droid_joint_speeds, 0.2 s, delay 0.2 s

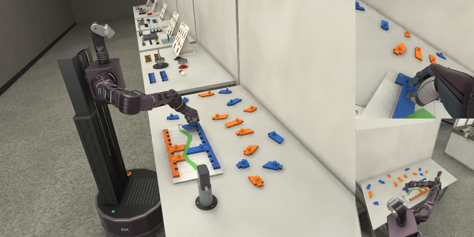R joints 93 52 -110 115 50 -54 80, 505 -142 43, -5 13 -99, 100 4 -5, 9, tips 12 26 104, 21 47 106, 5 49 105, -8 35 48, -18 32 45. Torso joints 601. Base. Camera 654 -1420 773, -15 87 -47, 99 10 -13

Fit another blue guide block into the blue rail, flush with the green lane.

[-0.02, 0.00, 0.00, 0.00, -0.02, 0.00, 0.01, 1.00, 0.000, 0.000, 0.000, 0.000, 0.000, 0.000, 0.000, 0.000, 0.000, 0.000, 0.000, 0.000, 0.000, 0.000, 0.000, 0.000, 0.000, 0.000, 0.00]
